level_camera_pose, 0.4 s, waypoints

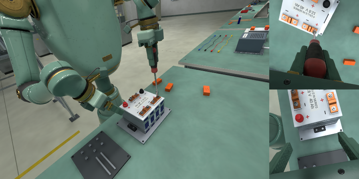R -137 304 346, 34 86 37, 73 0 -68, 94. L 49 193 469, 6 100 -6, 52 2 86, 29. Base. Camera 504, -9 57 82, 99 15 0
R466576337534586537573500432094 L512548367506600494552502586029 B500500500

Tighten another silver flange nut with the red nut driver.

L512548368506600495467507594020
